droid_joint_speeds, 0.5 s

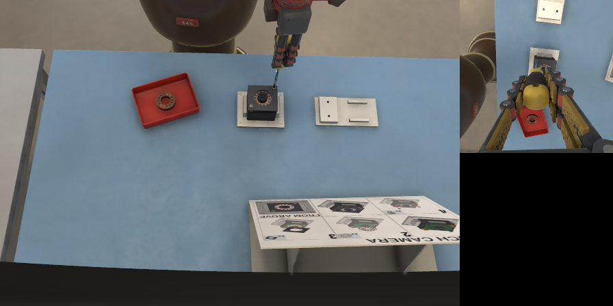R joints -34 -3 34 109 1 40 109, 393 251 230, -1 0 -100, 97 26 0, 30. Torso joints 327. Base. Camera 934 202 1029, -35 -3 -94, -13 99 1

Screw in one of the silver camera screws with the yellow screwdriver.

[0.01, -0.02, -0.03, 0.00, 0.01, 0.07, 0.50, 1.00, 0.000, 0.000, 0.000, 0.000]
